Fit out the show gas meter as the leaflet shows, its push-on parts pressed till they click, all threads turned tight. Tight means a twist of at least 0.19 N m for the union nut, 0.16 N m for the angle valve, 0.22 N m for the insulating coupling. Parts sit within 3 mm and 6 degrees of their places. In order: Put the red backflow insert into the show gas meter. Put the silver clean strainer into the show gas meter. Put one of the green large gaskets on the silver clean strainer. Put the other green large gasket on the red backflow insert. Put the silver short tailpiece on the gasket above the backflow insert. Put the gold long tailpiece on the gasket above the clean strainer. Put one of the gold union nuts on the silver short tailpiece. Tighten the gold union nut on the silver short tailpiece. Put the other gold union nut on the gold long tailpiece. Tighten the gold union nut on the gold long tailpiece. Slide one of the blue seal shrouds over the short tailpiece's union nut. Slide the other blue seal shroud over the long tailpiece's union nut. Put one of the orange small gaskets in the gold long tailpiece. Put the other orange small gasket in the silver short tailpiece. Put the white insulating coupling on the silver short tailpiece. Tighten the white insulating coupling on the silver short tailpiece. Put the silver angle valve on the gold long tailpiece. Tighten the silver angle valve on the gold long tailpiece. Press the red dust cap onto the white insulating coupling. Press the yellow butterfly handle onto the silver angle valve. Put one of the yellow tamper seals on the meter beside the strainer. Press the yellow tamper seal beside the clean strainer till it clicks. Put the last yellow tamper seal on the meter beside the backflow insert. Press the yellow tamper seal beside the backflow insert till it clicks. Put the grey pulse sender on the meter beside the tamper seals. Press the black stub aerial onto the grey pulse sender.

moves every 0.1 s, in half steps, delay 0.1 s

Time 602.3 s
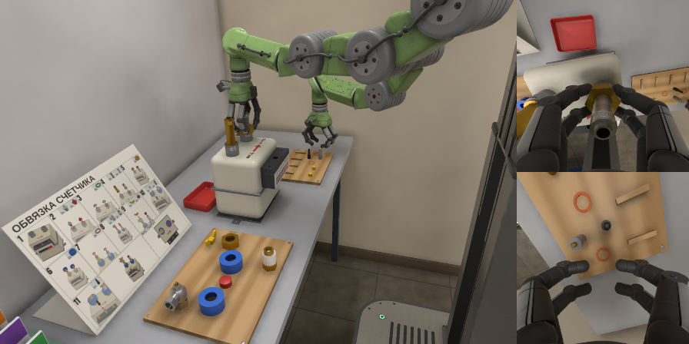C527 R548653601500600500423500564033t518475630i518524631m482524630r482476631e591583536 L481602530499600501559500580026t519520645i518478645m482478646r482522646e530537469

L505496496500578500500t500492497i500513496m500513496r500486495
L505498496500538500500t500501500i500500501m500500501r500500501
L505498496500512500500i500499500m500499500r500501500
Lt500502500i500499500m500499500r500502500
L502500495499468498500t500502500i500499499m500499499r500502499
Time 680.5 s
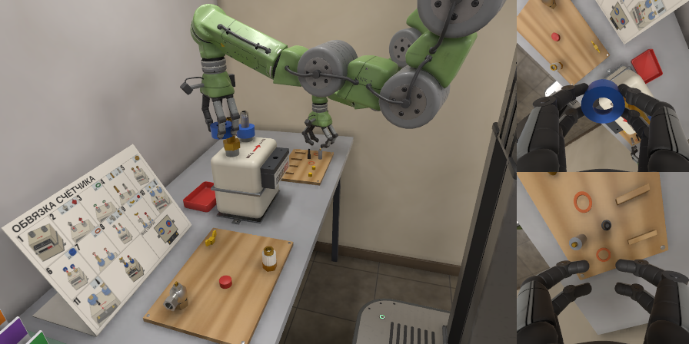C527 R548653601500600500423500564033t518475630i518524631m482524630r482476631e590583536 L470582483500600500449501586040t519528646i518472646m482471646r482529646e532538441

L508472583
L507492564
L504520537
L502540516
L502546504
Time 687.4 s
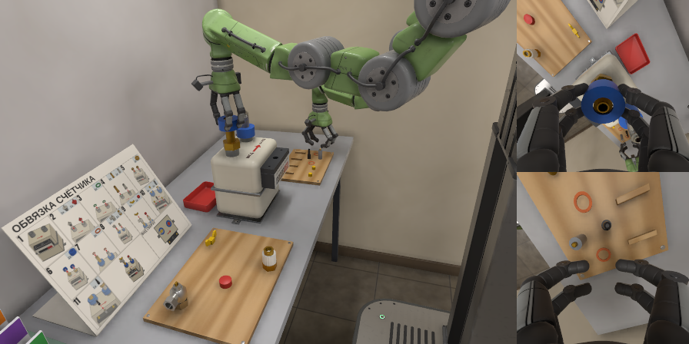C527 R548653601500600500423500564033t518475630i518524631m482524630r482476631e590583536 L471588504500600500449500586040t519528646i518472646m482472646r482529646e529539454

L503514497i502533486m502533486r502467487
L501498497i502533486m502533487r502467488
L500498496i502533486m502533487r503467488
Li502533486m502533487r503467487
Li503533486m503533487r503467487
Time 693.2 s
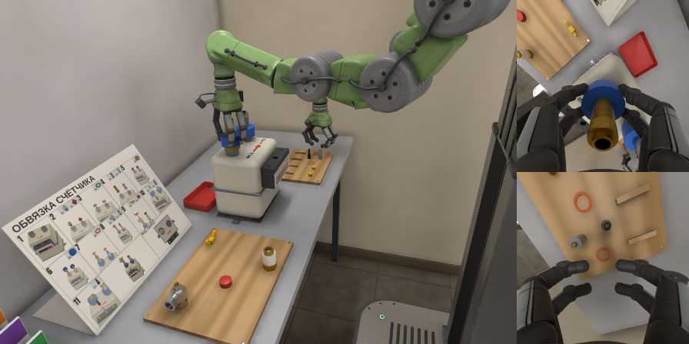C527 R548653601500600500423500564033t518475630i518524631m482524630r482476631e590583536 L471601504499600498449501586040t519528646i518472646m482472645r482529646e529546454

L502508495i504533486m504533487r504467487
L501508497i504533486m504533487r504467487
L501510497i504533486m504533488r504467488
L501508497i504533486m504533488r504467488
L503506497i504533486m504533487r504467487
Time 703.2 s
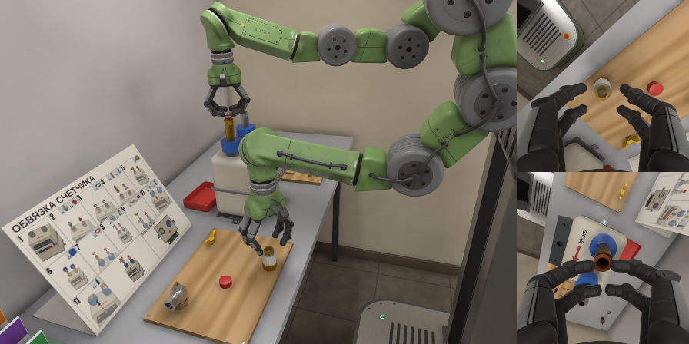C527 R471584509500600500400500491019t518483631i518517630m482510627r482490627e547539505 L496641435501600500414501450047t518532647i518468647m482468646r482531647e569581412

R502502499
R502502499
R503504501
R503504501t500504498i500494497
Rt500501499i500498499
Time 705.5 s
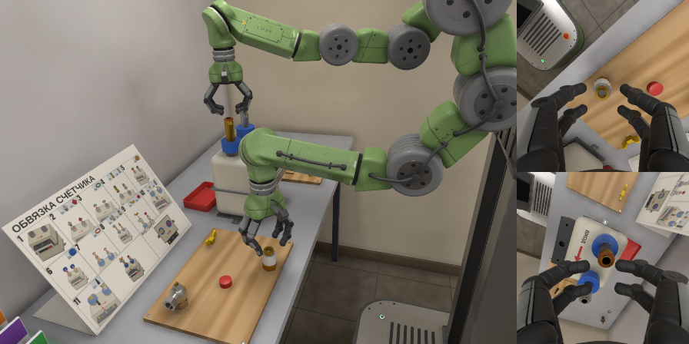C527 R473581509500600500400500491032t518476630i518524630m482524630r482476631e548539505 L496641435501600500414501450047t518532647i518468647m482468646r482531647e569581412

R566500533502460499500
R577520550501432497500
R578538559501416497500
R573550563499412498500
R568558565501412497500
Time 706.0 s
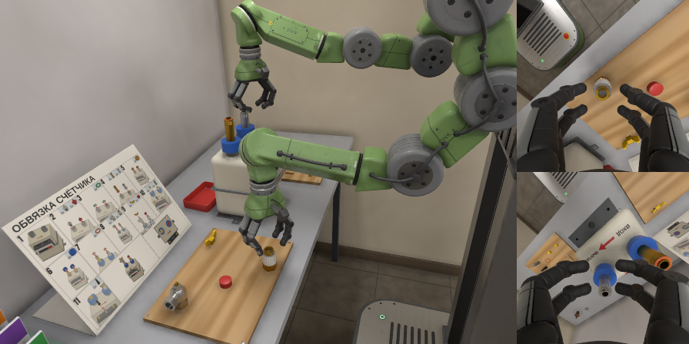C527 R491585520499600500419499442033t518475630i518524630m482525630r482475631e564543508 L496641435501600500414501450047t518532647i518468647m482468646r482531647e569581412

R563560565501412497500
R562562561501412497500e549536514
R562564561502412499500e546544511 Le500494500
R560566562502412499500e541540511
R556566561502412499500e537532511
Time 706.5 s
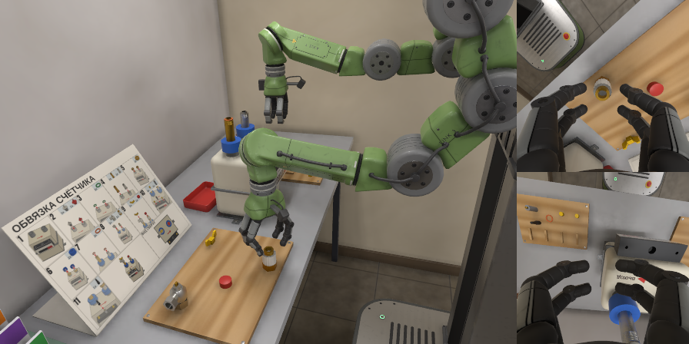C527 R508602537499600500488500401033t518475630i518524630m482525630r482475631e579552513 L496641435501600500414501450047t518532647i518468647m482468646r482531647e569581412

R555570560501412497500e534532510 Le500498500
R553568560502412499500e532524509
R553570560500412500500e529516507
R552572558500412500500e524516510
R550572559503412501500e519516509
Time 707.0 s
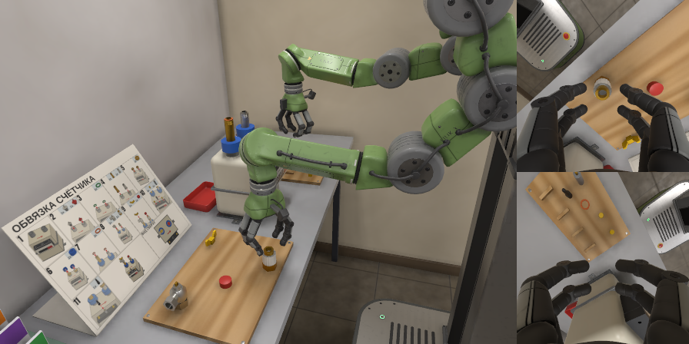C527 R522622554500600499566499424033t518475630i518524630m482525630r482475631e588559515 L496641435501600500414501450047t518532647i518468647m482468646r482531647e569580412

R550574557503412501500e515516511
R547574556503414501500e509514516
R546576554503418501500
R540572549503444501500
R531564539503472501500
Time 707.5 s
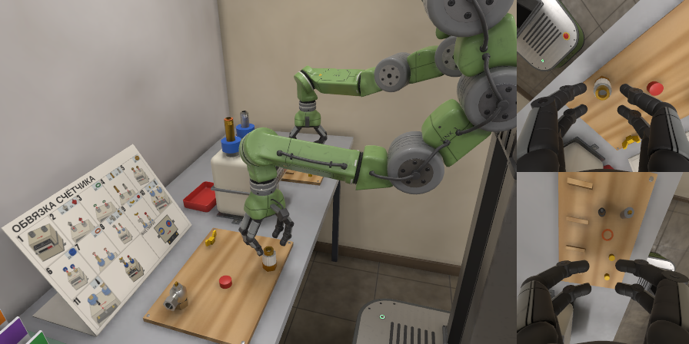C527 R535642569500600499600500492033t518475630i518524630m482525630r482475631e592563520 L496641435501600500414501450047t518532647i518468647m482468646r482531647e569580412

R521550524502490499500
R511538511
R503520503503500501500
hold
R502498499
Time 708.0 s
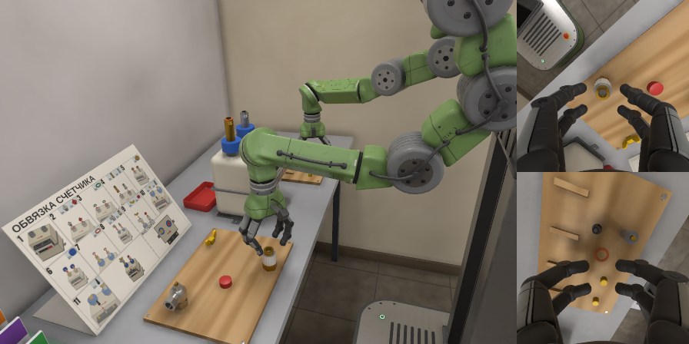C527 R538653574500600500600500500033t518475630i518524630m482525630r482475631e591567523 L496641435501600500414501450047t518532647i518468647m482468646r482531647e569580412

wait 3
R499498498
hold
R499498498
hold
hold
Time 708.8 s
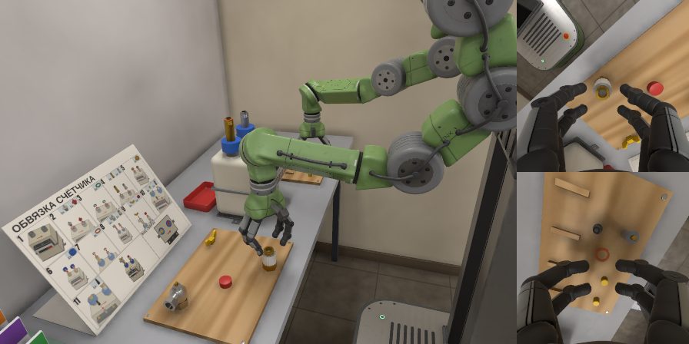C527 R538653574500600500600500500033t518475630i518524630m482525630r482475631e591567523 L496641435501600500414501450047t518532647i518468647m482468646r482531647e569580412

hold
R501518497
R501536497
R501536497
R502526499
R502518499
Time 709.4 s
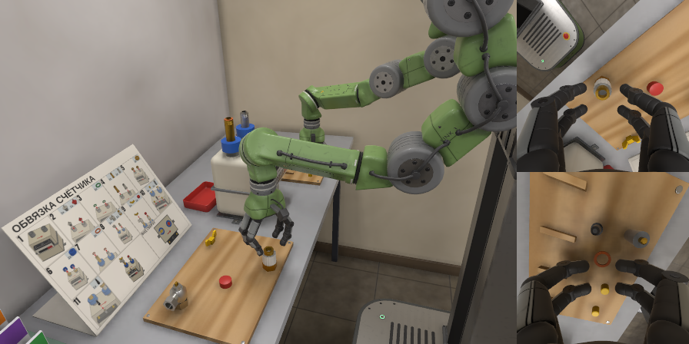C527 R538660574500600500600500500033t518475630i518524630m482525630r482475631e590569524 L496641435501600500414501450047t518532647i518468647m482468646r482531647e569580412

R502510499t500503500i500497500m500498500r500503500
R501506497t500509500i500492500m500492500r500508500
Rt500512500i500488500m500488500r500512500
R500500500t500507500i500492500m500492500r500508500
Rt500498499i500498499m500499499r500502499
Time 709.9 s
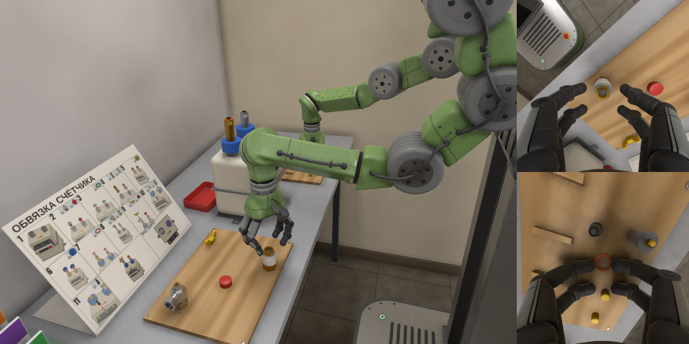C527 R538662574500600500600500500019t518483631i518518631m482517630r482484631e589570524 L496641435501600500414501450047t518532647i518468647m482468646r482531647e569580412

Rt500500497i500494496m500499498r500502497
Rt500501497i500494496m500498497r500503497
Rt500505498i500493497m500494498r500505498
hold
Rt500506498r500503499
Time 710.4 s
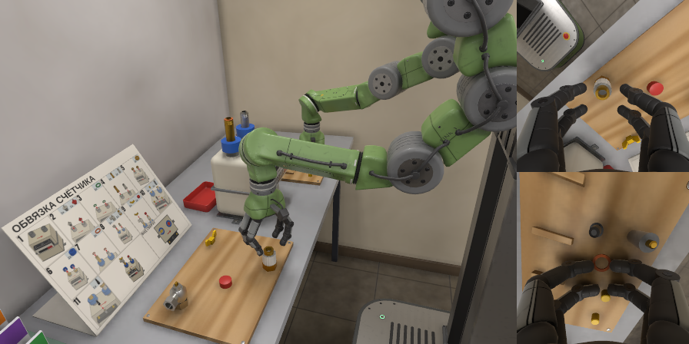C527 R538662574500600500600500500019t518482630i518517630m482512628r482488628e589570524 L496641435501600500414501450047t518532647i518468647m482468646r482531647e569580412

Ri500492497
R502496499r500501500
R501478497
R498456496
R492434486
R483418475
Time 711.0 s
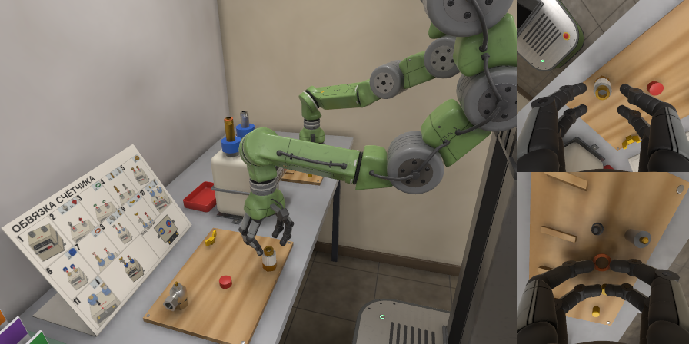C527 R537657573500600500600500500019t518482631i518517631m482510627r482491627e591569523 L496641435501600500414501450047t518532647i518468647m482468646r482531647e569580412

R475408465e500466485 Le498502501
R468406459
R462408455
R459412452
R457414448e484480492
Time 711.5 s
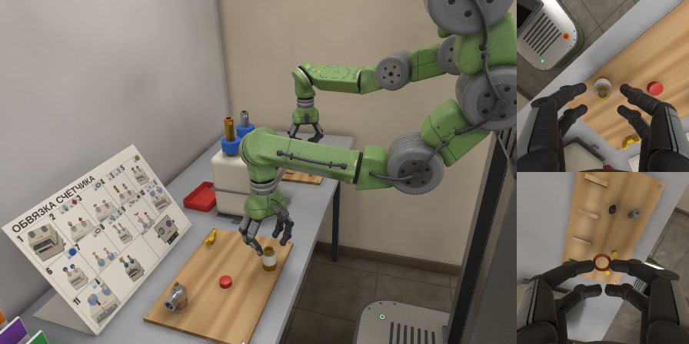C527 R530634564500600501600500500019t518482631i518517631m482510627r482491627e592561518 L496641435501600500414501450047t518532647i518468647m482468646r482531647e569580412

R455414447e478488494
R454416446e472488496
R450418447e464486497 Le500496500
R449422445
R447422444
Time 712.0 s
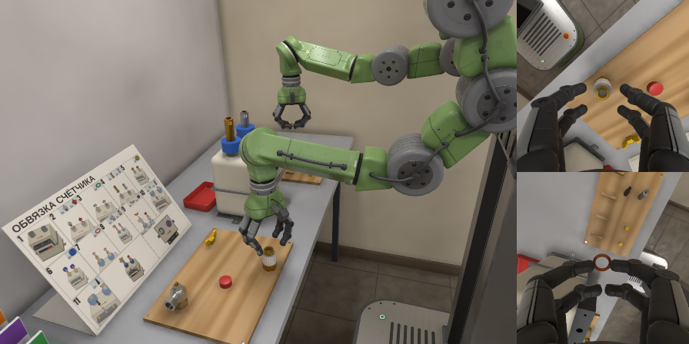C527 R518611550500600501600500500019t518482631i518517631m482510627r482491627e586557515 L496641435501600500414501450047t518532647i518468647m482468646r482531647e569581412

R444424443
R442426444
R438432443
R434436445
R431448448
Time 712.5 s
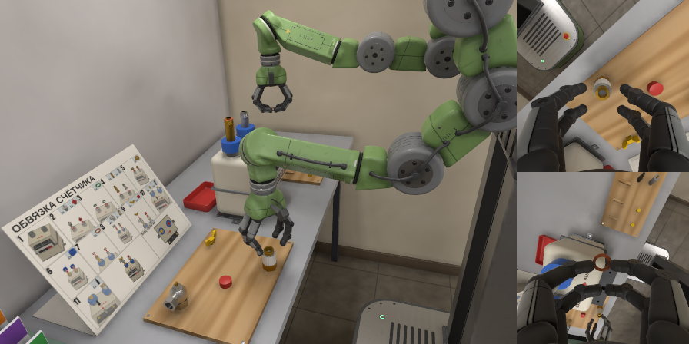C527 R501591535500600501600500500019t518482631i518517631m482510627r482491627e573546514 L496641435501600500414501450047t518532647i518468647m482468646r482531647e569580412

R429462454
R437484468
R447506483
R466522497
R484528502
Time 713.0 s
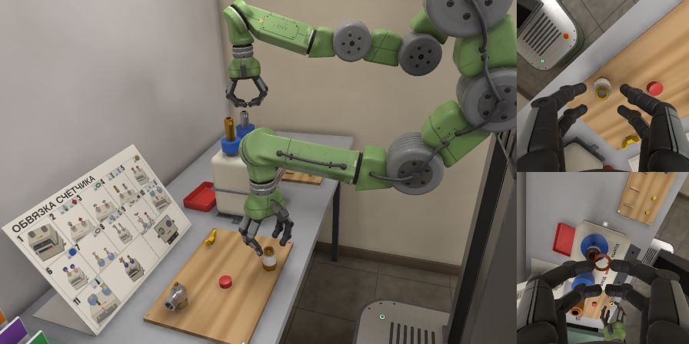C527 R483584525501600500600499500019t518482631i518517631m482510627r482491627e557539512 L496641435501600500414501450047t518532647i518468647m482468646r482531647e569580412

R496520502
R503508501
hold
hold
hold
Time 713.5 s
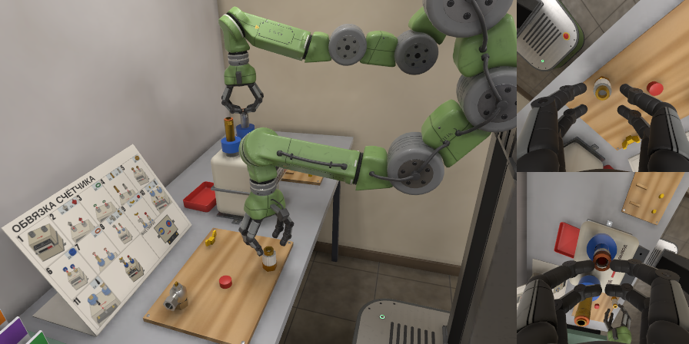C527 R481589525500600500600500500019t518482631i518517631m482510627r482491627e555541512 L496641435501600500414501450047t518532647i518468647m482468646r482531647e569580412

hold
hold
R503498503
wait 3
R502500499
R502502499
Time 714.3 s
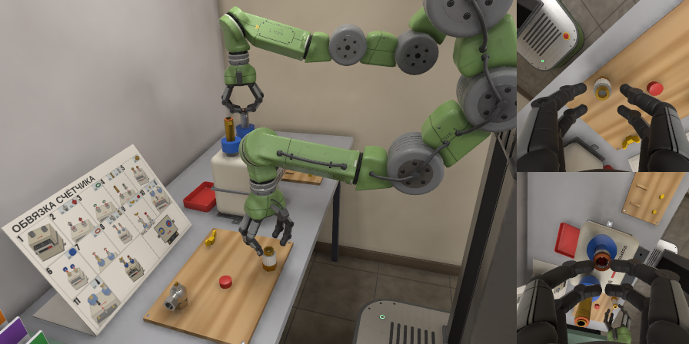C527 R481589526500600500600500500019t518482631i518517631m482510627r482491627e556541512 L496641435501600500414501450047t518532647i518468647m482468646r482531647e569580412

R502502499498500501500
R504504498
R504504500
R503504501t500504498i500494497
R502502499t500501499i500498499
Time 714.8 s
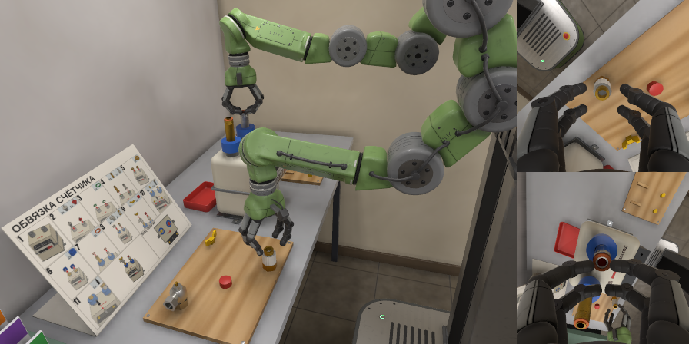C527 R481590525500600499600500500019t518482631i518517631m482510627r482491627e556542512 L496641435501600500414501450047t518532647i518468647m482468646r482531647e569580412

R502502499t500499500i500501500m500501500r500499500
Rt500498500m500502500r500498500
Rt500497500i500503500m500503500r500497500
Rt500495500i500506500m500509501r500491501
Rm500510502r500489502
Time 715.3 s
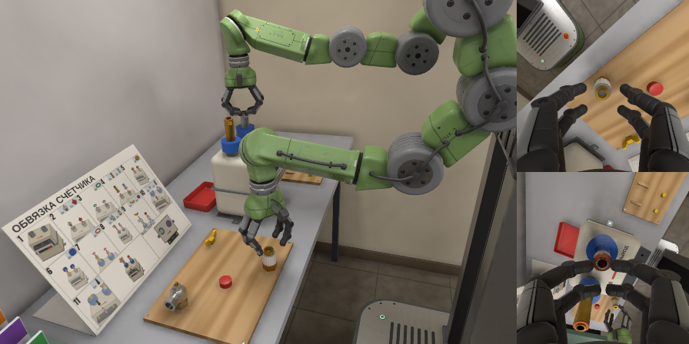C527 R481590525500600499600500500022t518480631i518518631m482511627r482489627e556542512 L496641435501600500414501450047t518532647i518468647m482468646r482531647e569580412

Rm500509503
Rr500494502
Rm500503501
R504496498
R504486498
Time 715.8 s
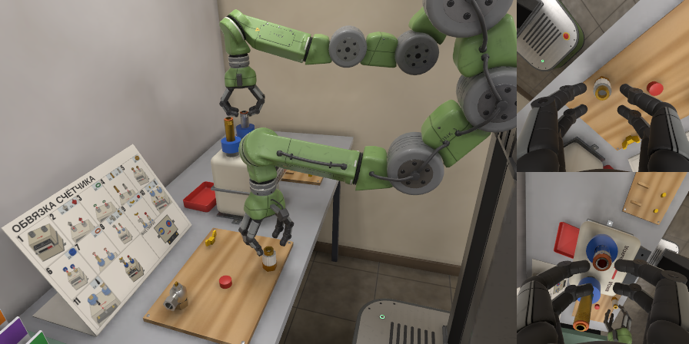C527 R481590525500600499600500500031t518476631i518523631m482522630r482478630e556542512 L496641435501600500414501450047t518532647i518468647m482468646r482531647e569580412

R503474501
R503468501
R503470501
R502482499
hold
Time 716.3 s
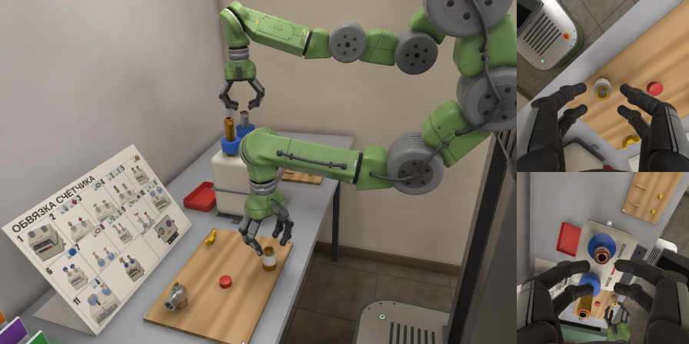C527 R481585525500600499600500500031t518476631i518523631m482523630r482478630e556539513 L496641435501600500414501450047t518532647i518468647m482468646r482531647e569580412

hold
hold
hold
L503498501
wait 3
Rt500499502i500502502m500502502r500498502
Rt500488511i500512511m500513511r500487511
Rt500473516i500531517m500531517r500468517
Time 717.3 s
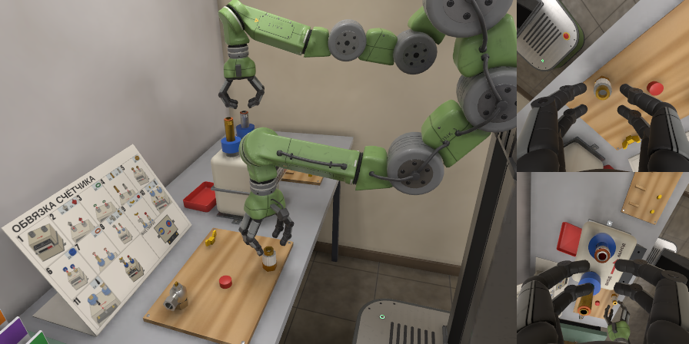C527 R481584525500600499600500500033t518476632i518524632m482524632r482476632e555538513 L496641435501600500414501450047t518532647i518468647m482468646r482531647e569580412

Rt500462514i500539514m500539514r500460514
Rt500463506i500534506m500534506r500466506
Rt500476500i500523499m500524500r500477500
Rt500488498
hold
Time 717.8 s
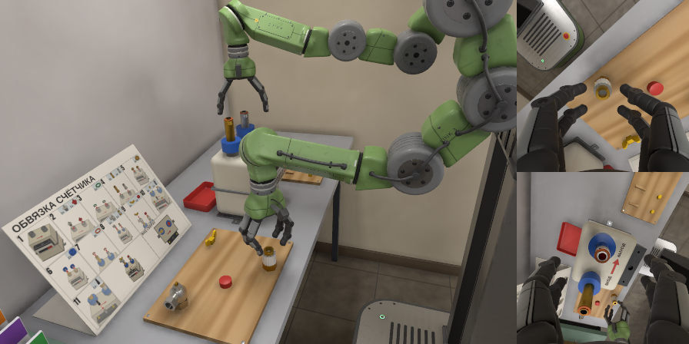C527 R481584525500600499600500500126t518428647i518571647m482571647r482429647e555538513 L496641435501600500414501450047t518532647i518468647m482468646r482531647e569580412

hold
L504520498t500495500i500505500m500505500r500496500
L504540498
L502540499501500502500t500499500i500502500m500501500r500499500
L502532499t500495499i500508498m500507499r500492499
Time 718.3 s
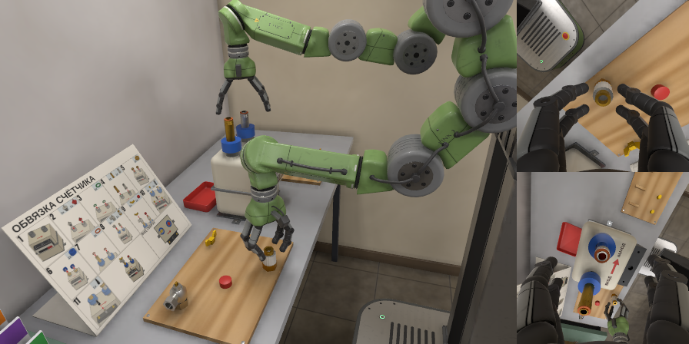C527 R481584525500600499600500500126t518426646i518573646m482575647r482426647e555538513 L496647435501600500414501450039t518528647i518472647m482472646r482529647e569581412

L502524499t500499500i500501500m500501500r500499500
L504518498t500498500i500503500m500502500r500498500
L503510501t500496501i500504501m500504501r500496501
L503506501t500495500r500496500
L502504499t500495500i500505500r500495500
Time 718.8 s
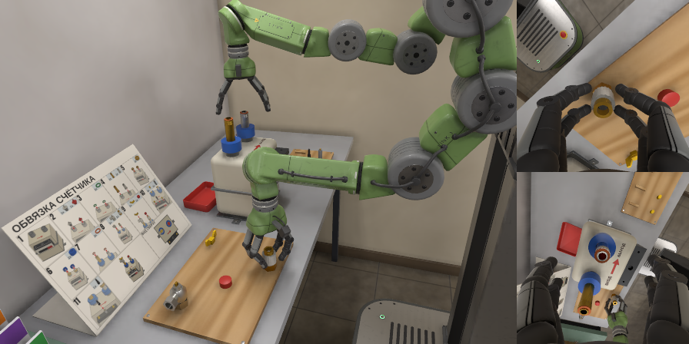C527 R481584525500600499600500500126t518426646i518573646m482575647r482426647e555538513 L496652435500600500414500450031t518524647i518477647m482476647r482524647e570583412

Lt500494500i500506500m500505500r500494500
Lt500495500i500506500m500506500
Lt500495500i500506500m500506500r500495500
Lt500495500i500506500m500506500r500495500
Lt500495500i500506500m500506500r500494500
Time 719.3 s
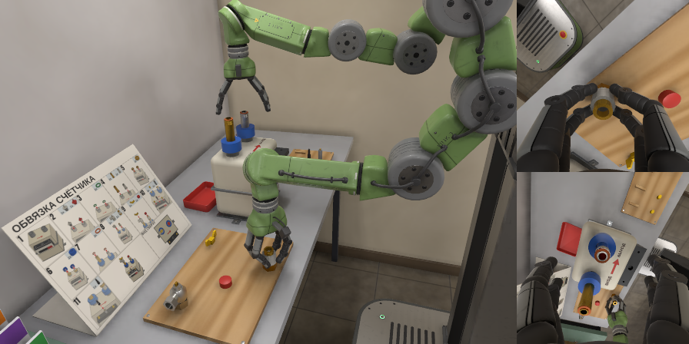C527 R481584525500600499600500500126t518426646i518573646m482575647r482426647e555538513 L496653435500600500414500450015t518516647i518485647m482483647r482518647e570583412

Lt500495500i500501500m500501500r500499500
Lt500495497i500509496m500509496r500491496
Lt500490495i500517492m500518492r500483492
hold
R504496500501504502500t500504500i500497500m500497500r500503500 L501494502i500514494r500485494
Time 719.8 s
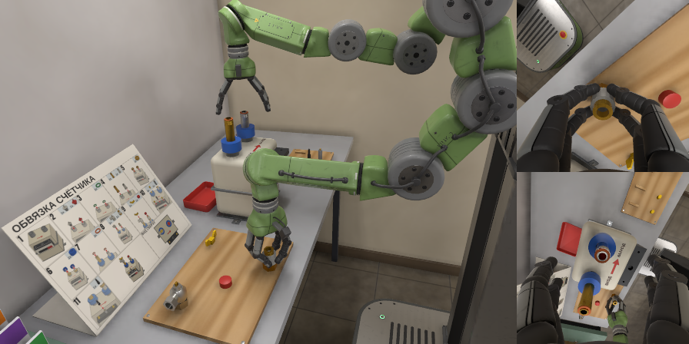C527 R481584525500600499600500500126t518426646i518573646m482575647r482426647e555538513 L496653435500600500414500450008t519512646i518488646m482485646r482515646e570583412

R508484499504518509500t500509500i500491500m500491500r500508500e519506494 L501476502m500515494e498500501
R514476498505538522500t500512500i500488500m500488499r500511499 L502454504498498501500e498490501
R524480496505558533500t500511500i500489500m500490499r500510499 L502428514500488500500i500515493m500516493r500484493e493480503
R534490494502572542500t500508500i500489500m500490499r500510499 L498410527500476500500t500490495i500517492m500518492r500482492e484476509
R539504495496578547500t500506500i500489500m500488500r500512500 L495402541500462500500t500488495i500519491m500520491r500480491
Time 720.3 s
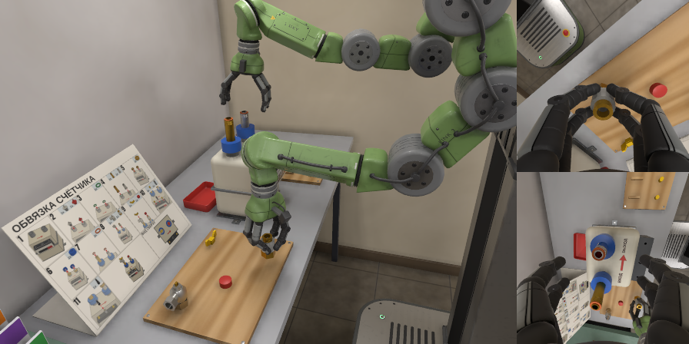C527 R484580525482598506592519467105t518439647i518560647m482561646r482439647e564545510 L496641437499600500417500444007t519512646i518489646m482486646r482515646e570581412

R537514496488578550500t500505500i500488500m500487500r500512500 L494404552499450498500m500521491r500479491
R533522497483574553500t500505500i500489500m500487500r500513500 L489406563499444498500t499488495i500519491
R529526497479570554500t500507500i500488500m500488500r500512500 L488410570499444498500
R527528497473566556500t500508500i500495500m500495500r500505500 L489414574502444499500m500520491
R525530498466564559500t500509500i500495500m500495500r500505500 L490416576502444499500e458452539
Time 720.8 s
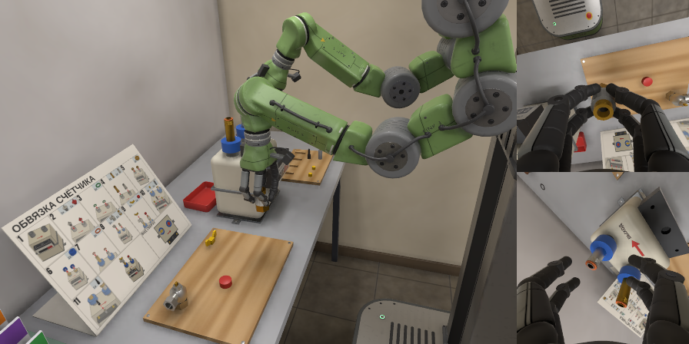C527 R491584525445581519532542415079t518449647i518543647m482543646r482457646e589570505 L493616452500600499451499413006t519511646i518489646m482487646r482515646e561574418

R523534499461560564500t500509500i500496500m500497500r500504500e560536493 L490420576499444498500e457440542
R517536499459554562500t500498500i500498500m500498500r500502500e606542489 L489422578500444500500e458432545
R506538504462542559500t500507499i500484498m500484498r500516498e588532492 L488424581502444499500e461430546
R492538506467530550500t500502500i500499500m500499500r500501500e555524497 L489426583502444499500e460430551
R467538514480518530500t500505500e504518500 L488428585500444500500e462432555
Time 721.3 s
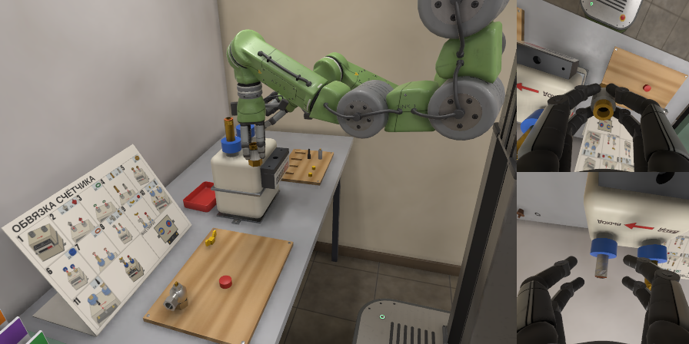C527 R494592526420553529471508405061t518458646i518534646m482534646r482466646e615584502 L490595474500600499503499400006t519511646i518489646m482487646r482515646e550558430

R449538519t500507500i500491499m500491499r500509499 L488432585501444502500e463436556
R450530516499500503500t500518497i500472493m500473493r500527493 L486436588503444501500e463438558
R464522513t500503500i500496500m500496500r500504500e479500502 L487438590503444501500e464434560
R483512507t500503501i500502502m500500502r500500502e479508502 L488440591503444501500e466434564
Rt500498501i500503502m500502504 L488446596503444501500e465442568
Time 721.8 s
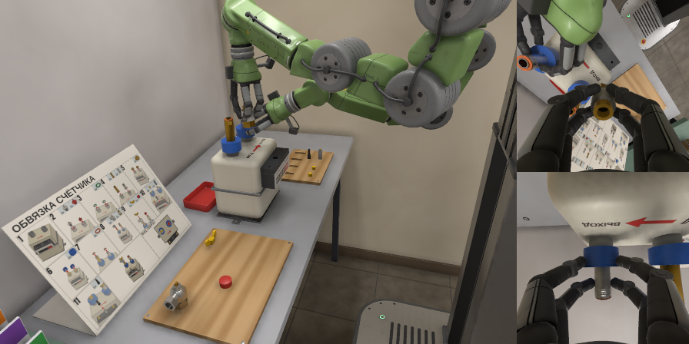C527 R484599529417547530466499406044t518468646i518527645m482522644r482477644e612586502 L486578498501600499553499415006t519511646i518489646m482487646r482515646e540539446

Ri500501501m500498501r500498501e492504501 L485456599501444502500e464456575
Rt500499500m500495500e496496500 L483464600503446501500e465466577
Rm500495500e496496502 L484484593503458501500i501519491m501520491r501478490e470474569
Ri500499500m500495500e496496500 L488502576503470503500e478482557
Ri500499500m500495500 L492526553503484503500
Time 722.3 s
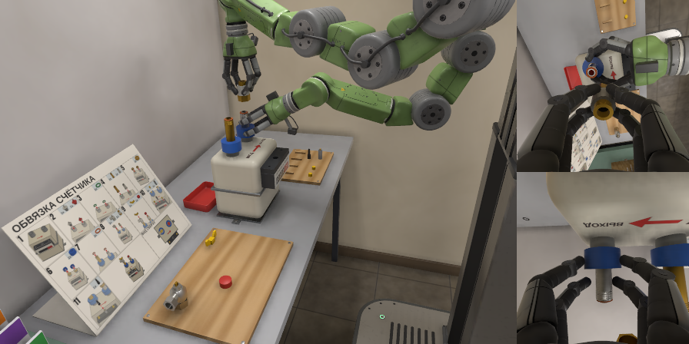C527 R483600530417547530466499406049t518467647i518532646m482521647r482473646e610586503 L482569524501600498585498448006t519511646i518489646m482487646r482515646e530525466

Rt500511498i500484497m500487495r500515496 L495542535
Rt500525493i500466488m500471485r500532487 L498548516
Rt500535485i500452476m500458472r500544475 L499542503
R498500501m500460474r500537478 L499528498
Rt500533486i500454477r500536479
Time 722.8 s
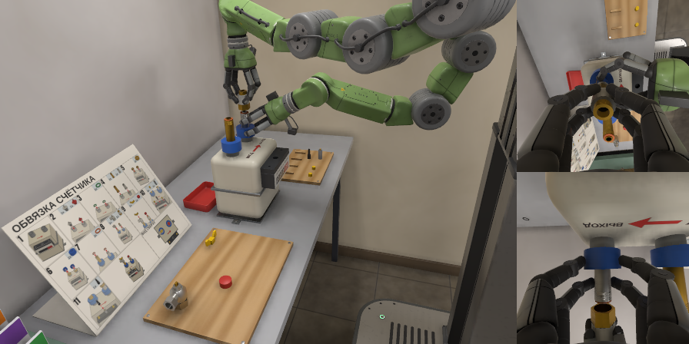C527 R483600530417547530466499406044t519470646i518529645m482517645r482482644e611586503 L481579531501600499588499452006t519511646i518489646m482487646r482515646e529527472

hold
hold
hold
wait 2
L501498493
hold
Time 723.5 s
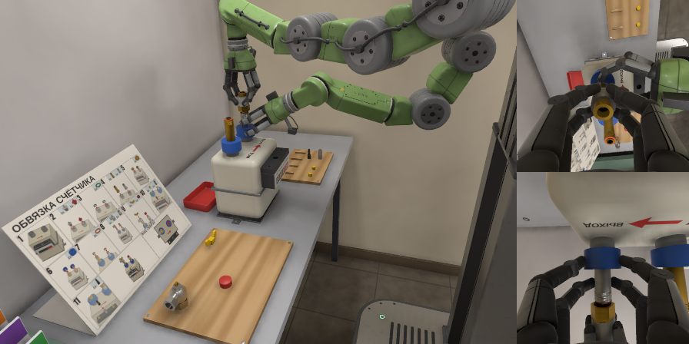C527 R483600530417548530466499406043t519470645i518529645m482517645r482482644e610586503 L481580531500600500588500452006t519511646i518489646m482487646r482515646e529529472

hold
hold
hold
L504498498
L504500498
hold
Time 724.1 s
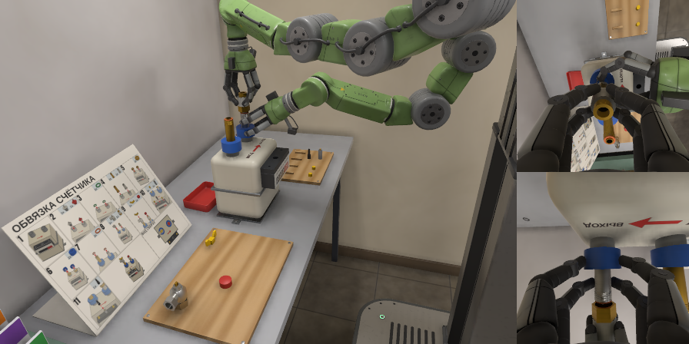C527 R483600530417548530466499406043t519470645i518529645m482517645r482482644e610586503 L481580531500600500588500452006t519511646i518489646m482487646r482515646e529529471

hold
L501500497i501519491m501520490r501478490
L501504497i501519491m501520490r501478490
L503506497i501519491m501520490r501478490
L503506497i501519491m501520491r501478490
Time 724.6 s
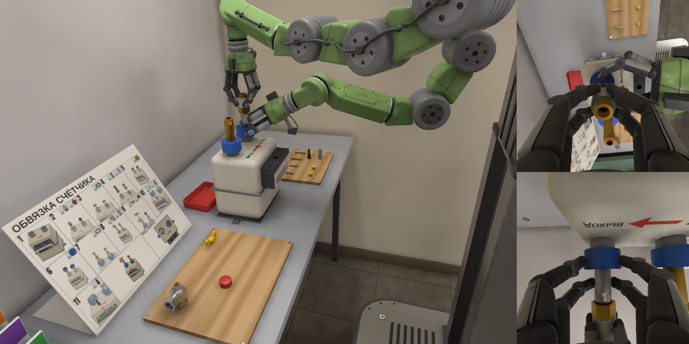C527 R483600530417548530466499406043t519470645i518529645m482517645r482482644e610586503 L481581531500600500588500452006t519511646i518489646m482487646r482515646e529530471

L501504497i501519491m501519491r501478490
L501504497i501518491m501519491r501478490
L501506497i501518491m501519491r501478490
L501506497i501519491m501519491r501478490
Li501518491m501519491r501478490
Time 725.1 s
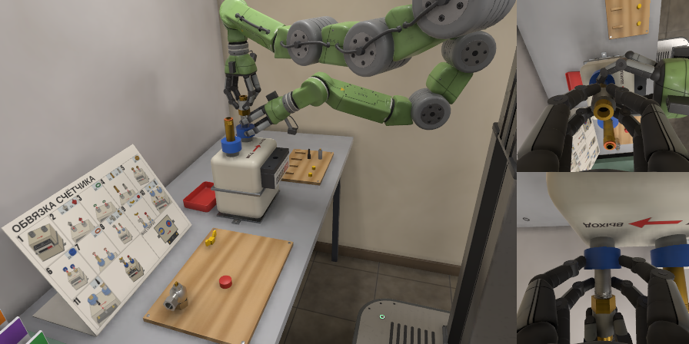C527 R483600530417548530466499406043t519470645i518529645m482517645r482482644e610586503 L481583531500600500588500452006t519512646i518489646m482487646r482515646e529531471

Li501518491m501519491r501478490
Li501518491m501519491r501478490
Li502518492m502519491r502478490
L503502497499506498500i502518492m502519491r502478490
L503502497499544498500i502518492m502519491r502478490
L503502497500586500500i502518491m502519491r502478490
L503502497500606500500i502518491m502519491r502478490
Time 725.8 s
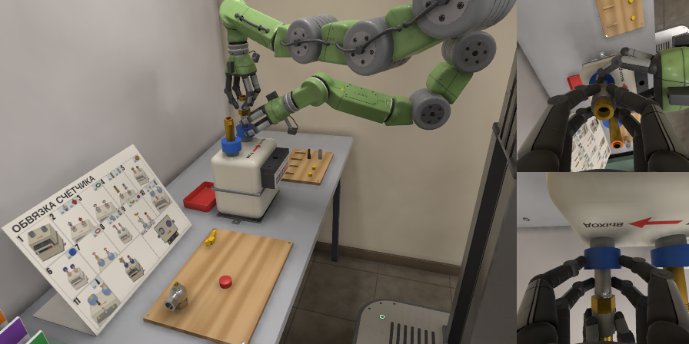C527 R483600530417548530466499406043t519470645i518529645m482517645r482482644e610586503 L481583531501600499575499433006t519511646i518489646m482487646r482515646e529530471

L503502497500610500500i502518491m502519491r502478490
L503502497500612500500i502518492m502519492r502478490
L501502497500612500500i502518492m502519492r502478490
L501502497499610498500i502518492m502519492r502478490
L500502496499610498500i502518491m502519491r502478490e502490499
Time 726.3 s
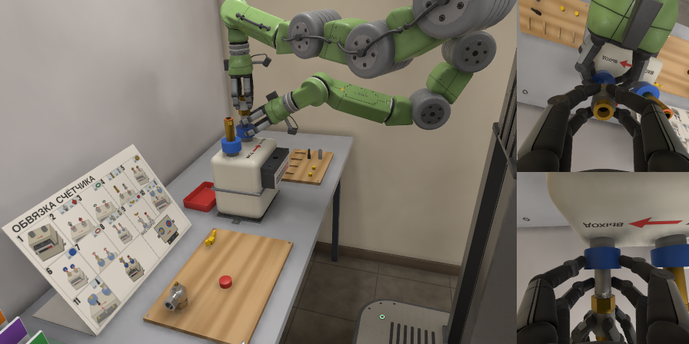C527 R483600530417548530466500406043t519470645i518529645m482517645r482482644e610586503 L481583531500600499482499402006t519511646i518489646m482487646r482515646e530527471

L500502496500610500500t498488494i502518491m502519491r502478490
Re498498501 L501500497500610500500i502518491m502519491r502479490e502504499
L501500497500610500500i502518491m502519491r502479490
L501502497500610500500i502518491m502519491r502479490e499504498
L501500497500610500500i502518491m502519491r502479490
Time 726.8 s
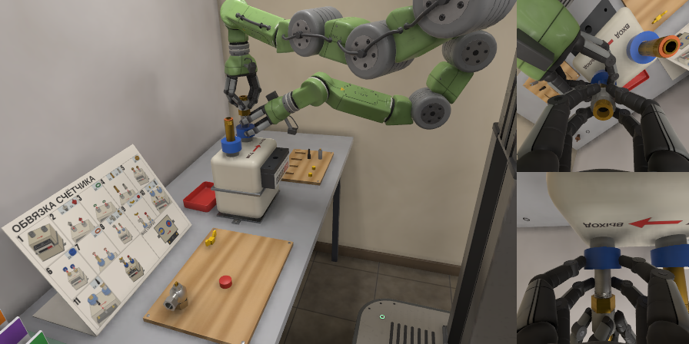C527 R483600530417548530466499406043t519470645i518529645m482517645r482482644e610586503 L481583530499600500406499465006t519511645i518489646m482487646r482514646e530526471

Re498500501 L499500498500608500500i502518491m502519491r502479490e499504498
L499500498500608500500i502518492m502519492r502479491
Re498498501 L501500497500610500500i502519492m502520491r502479491e499502498
L501500497500610500500t499489495i502519492m502520491r502479491
Re498498501 L502500499500608500500i502519491m502520491r502479490e499502498
